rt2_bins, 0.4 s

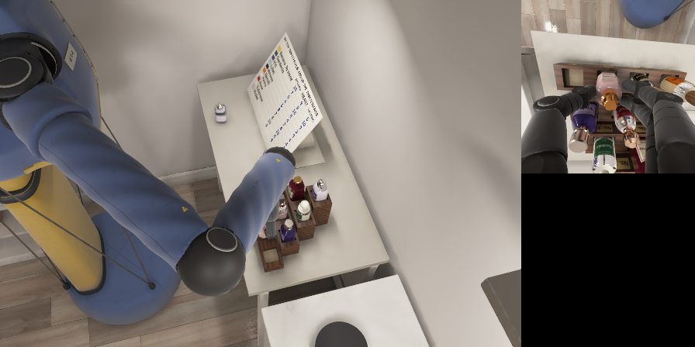R 585 -371 105, -1 5 -100, -1 100 5, 38, tips 0 -30 176, 15 31 178, -15 31 178. Base. Camera 383 -1058 1456, 14 54 -83, 97 -25 1

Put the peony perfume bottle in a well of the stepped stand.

0 127 127 125 128 128 128 216 128 128 128 128 128 128 128 128 128 128 128 128
